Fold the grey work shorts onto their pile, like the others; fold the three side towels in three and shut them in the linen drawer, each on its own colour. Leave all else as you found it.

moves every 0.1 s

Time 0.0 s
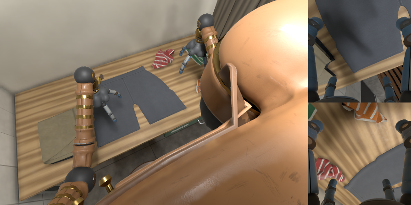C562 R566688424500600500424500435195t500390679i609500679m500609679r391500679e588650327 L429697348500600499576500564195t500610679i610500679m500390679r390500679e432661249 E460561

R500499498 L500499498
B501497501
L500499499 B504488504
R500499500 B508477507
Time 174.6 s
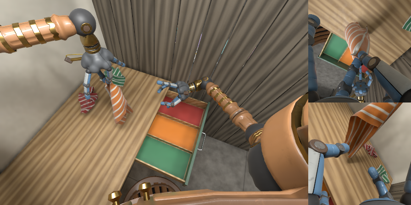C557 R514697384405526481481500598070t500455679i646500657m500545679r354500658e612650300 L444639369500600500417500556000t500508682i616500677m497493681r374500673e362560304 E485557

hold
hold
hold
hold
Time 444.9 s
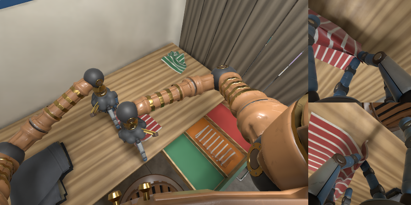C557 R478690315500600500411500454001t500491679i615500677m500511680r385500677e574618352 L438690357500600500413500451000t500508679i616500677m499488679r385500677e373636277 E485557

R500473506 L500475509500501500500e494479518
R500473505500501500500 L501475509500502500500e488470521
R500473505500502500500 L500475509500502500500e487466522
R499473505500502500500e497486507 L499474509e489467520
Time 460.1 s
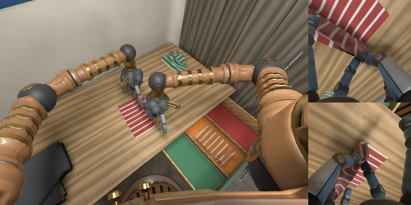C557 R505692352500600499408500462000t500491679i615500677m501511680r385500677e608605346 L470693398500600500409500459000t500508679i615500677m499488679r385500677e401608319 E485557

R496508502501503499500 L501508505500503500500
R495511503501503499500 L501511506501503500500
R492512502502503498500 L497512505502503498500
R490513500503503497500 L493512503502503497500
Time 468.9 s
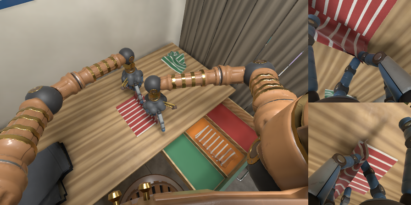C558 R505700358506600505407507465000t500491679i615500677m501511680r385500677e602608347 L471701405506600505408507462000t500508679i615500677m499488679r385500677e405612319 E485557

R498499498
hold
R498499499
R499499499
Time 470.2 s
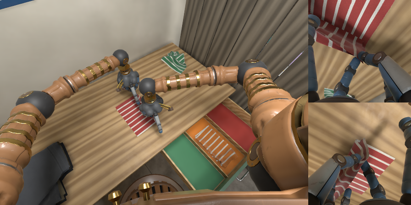C558 R500700355508599507407510464000t500491679i615500677m501511680r385500677e596609350 L465700402509599507408511461000t500508679i615500677m499488679r385500677e397614314 E485557

R489501491502499496500 L486500493502499497500
R489503491502500496500 L487502494503499496500e484506489
R492507493503500496500 L490508495503500496500
R494511494503500496500 L493512496503500496500
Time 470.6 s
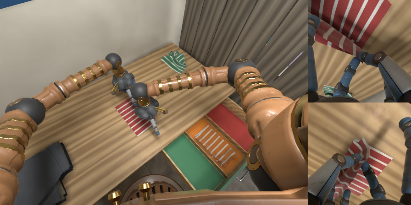C558 R496702353514598510408517464000t500491679i615500677m500511680r385500677e588610352 L460702400514598510409517461000t500508679i615500677m500488679r385500677e390617309 E485557

R494513494502500497500 L494513495502500497500
R494513493502500497500 L494512494502501497500
R494512492503500496500 L493511493503501496500
R493511492503500496500 L492510492503500496500
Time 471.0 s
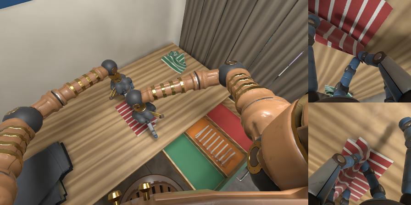C558 R493708350519597514409523464000t500491679i615500677m500511680r385500677e580614353 L457708398519597514410523463000t500508679i615500677m500488679r385500677e386622303 E485557

R493508493502500497500 L492507493503500497500
R495505494502501498500 L494505494502500498500
R499502496
hold
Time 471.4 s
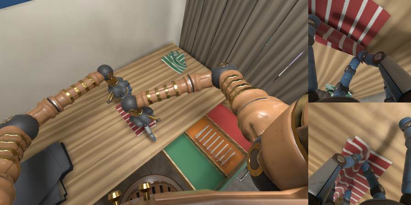C557 R491710349523596516410527466000t500491679i615500677m500511680r385500677e575616353 L455710396523596516411527463000t500508679i615500677m500488679r385500677e384625298 E485557

R501500499
hold
hold
R497501497501500499500e491498502 L498502497501500499500
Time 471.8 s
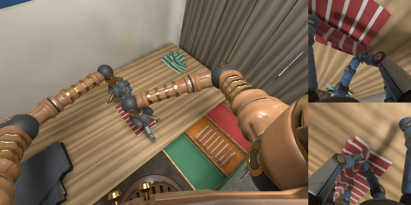C558 R491711348523596516410527466000t500491679i615500677m501511680r385500677e574616353 L455710396523596516411527463000t500508679i615500677m500488679r385500677e384625298 E485557

R493503495502500498500 L496505495502500498500
R489506493502499496500 L493508492503500496500
R486508492503499495500 L491509490503499495500
R486508491504500495500 L489509488504499495500e490511480
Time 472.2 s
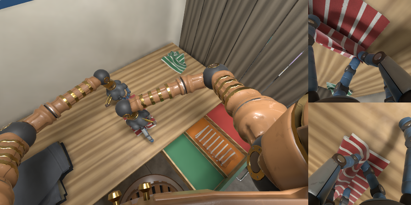C557 R487714346528594519412533466000t500491679i615500677m501511680r385500677e565618353 L452714394527594520413533464000t500508679i615500677m500488679r385500677e380630291 E485557

R487509490504500495500 L489510488504500495500
R488509490504500495500 L489508489504500494500
R488508491504500495500 L489508489504500494500
R488507491504500495500 L488507489504500495500
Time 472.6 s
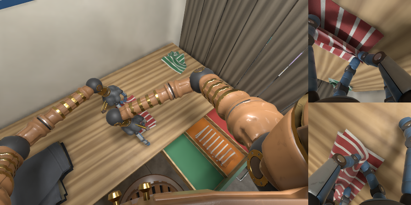C557 R481718343536590525415542469000t500491679i615500677m501511680r385500677e552621351 L447718389535590526416543466000t500508679i615500677m500488679r385500677e376635280 E485557

R488506490504500496500 L489505489503500495500
R491504490503500497500 L491504491502500496500
R494503492502500498500 L494503494502500498500
R498502495 L497501496
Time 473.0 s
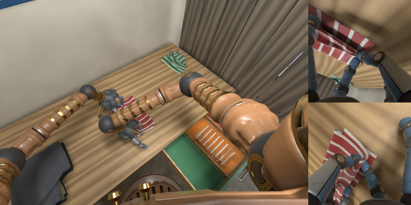C557 R477720339541587529417548471000t500491679i615500677m501511680r385500677e543624349 L444721386540587530419549468000t500508679i615500677m500488679r385500677e374639272 E485557

hold
R501499499
hold
hold
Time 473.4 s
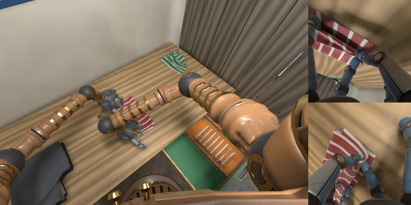C557 R477720339540587529417548471000t500491679i615500677m501511680r385500677e542624348 L443721386540587530419549468000t500508679i615500677m500488679r385500677e373639271 E485557

hold
hold
R502499500
hold
R502500499
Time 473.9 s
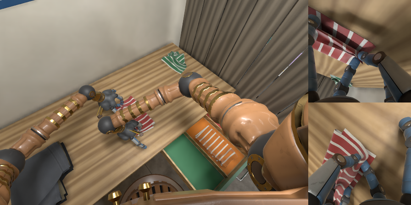C557 R477720339540587529417548471000t500491679i615500677m501511680r385500677e542624348 L443721386540587530419549468000t500508679i615500677m500488679r385500677e373639271 E485557

hold
hold
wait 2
R500498499t500507496i503500499m499488493r497500499 L500498499t500493495i503500499m500511493r497500498
R499497499t500498498i514500493m499498496r485500492 L499497498t500502498i514500493m500501496r485500492
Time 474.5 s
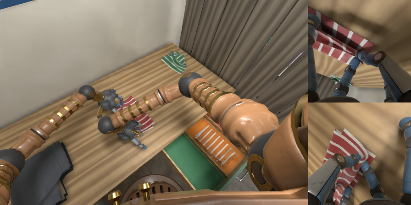C557 R477720339540587529417548471000t500491679i617500676m501511679r382500676e542624348 L443720386540587530419549468001t500508679i618500676m500488679r383500676e373639271 E485557

R498496498t500488500i520500489m499510499r479500488 L498496497t500513500i517500491m500491499r478500487
R497496497t500485500i521500487m500514500r480500487 L498496497t500516500i521500487m500487500r475500483
R499497498t500487501i517500487m500514502r484500488 L499496498t500513501i516500489m500487502r483500487
Ri512500491m500507501r489500491 Li512500490m500493501
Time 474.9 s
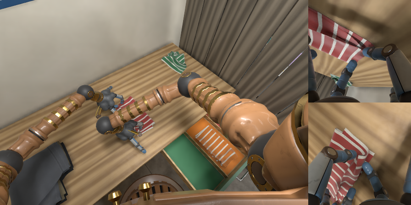C557 R476719338540587529417548471028t500476679i641500661m500524679r359500661e541624348 L442719385540587530419549468028t500524679i641500662m500476678r357500659e372639270 E485557

Rt500498500 L502499499r496500497
Li505500496
R501499499 Li503500497
Li504500496
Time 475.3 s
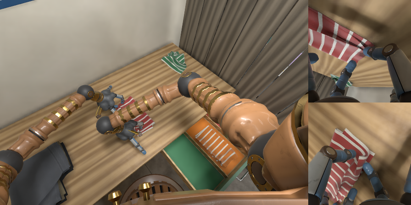C557 R476719338540587529417548471030t500475679i646500658m500525679r354500658e541624348 L442719385540587530419549468030t500525679i644500659m500475679r354500657e372639270 E485557

Li502500498
L502499499
hold
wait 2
R497493496t500494500m500506500e489488506 L498493497t500506500m500494500
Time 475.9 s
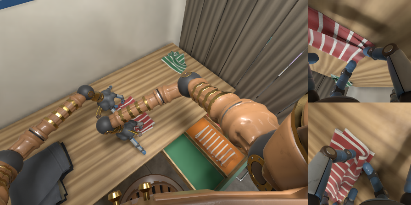C557 R476719338540587529417548471030t500475679i646500658m500525679r354500658e541624348 L442719385540587530419549468030t500525679i646500657m500475679r354500657e372639270 E485557

R493485493t500493500m500507500e482478510 L494486494t500507500m500493500
R493479493500503502500e488476512 L489480491499501501500t500505500
R496477494500507505500e498477512 L486477489498501502500e485487498
R501478498499511508500e513485510 L487478488497500503500e485485500
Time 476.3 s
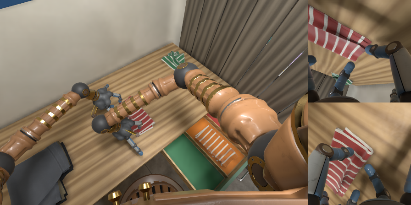C557 R473710336539588527414545475043t500468679i646500658m500531679r354500658e537614354 L437711381539588529418547468043t500532679i646500657m500469678r354500657e367636267 E485557

R505481501499513510500 L488481488497500505500
R507485503499514511500 L490485488496500505500
R506487503499514510500 L490487489496500505500
R507490503499514510500 L489488489496501506500
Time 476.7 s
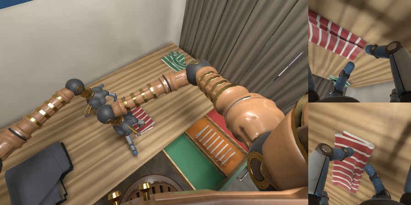C557 R474704336529594519405531494043t500468679i646500657m500531679r354500658e550613355 L431704376532591524415539465044t500532679i646500657m500468679r354500657e361630267 E485557

R507492502499514511500 L489488489496501505500
R508495502499515510500 L489488489496500505500
R508497503499515509500 L489487489496500505500
R508498503499515507500e525508494 L490488489497500504500
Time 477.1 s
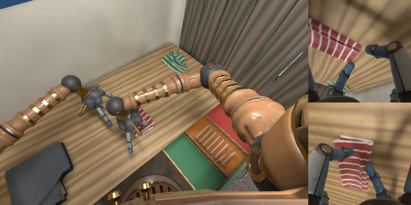C557 R477701338518598512403515516043t500468679i646500657m500531679r354500658e565618353 L425699371525595519412530464044t500532679i646500657m500468679r354500657e358625267 E485557

R508500504499516505500e520508494 L490487489497501504500
R507500505499517505500e519510492 L490488487497501504500
R508501506499517505500e520510491 L491488487498500503500
R509502506499517505500 L492487485497500503500
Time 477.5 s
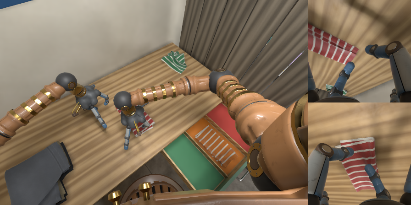C557 R480702340512599507409509541043t500468679i646500657m500532679r354500658e574622350 L420694366520597516410525463044t500532679i646500657m500468679r354500657e354621265 E485557

R510502507499517505500 L493486484497501503500
R510502508499516505500 L493487486497501503500
R511503508499516504500 L493489486497501503500
R511505508499517504500 L493489486497501503500e493488501
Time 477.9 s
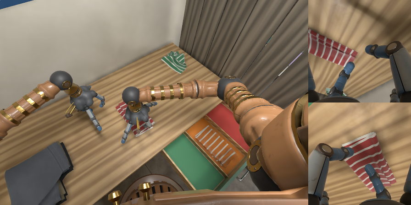C557 R483703344506600502423503563043t500468679i646500657m500531679r354500658e583627344 L416689360516598512409519463044t500532679i646500657m500468679r354500657e350617263 E485557

R511505509499516505500 L493490487497500503500e494488501
R509504507499513504500 L495491489498500503500
R507503504500509502500 L497493491
R503501501500505501500 L499497495499500501500
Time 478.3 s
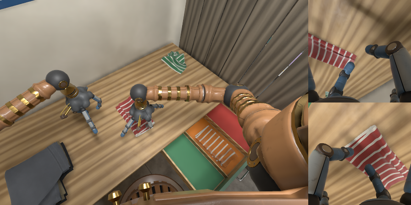C557 R487705347501600500437501578043t500468679i646500657m500532679r354500658e590632338 L413685355512599510408514463044t500532679i646500657m500468679r354500657e347613261 E485557

L500499498
hold
hold
Rt500497500m500503500 L505501502500504501500t500497500m500502500
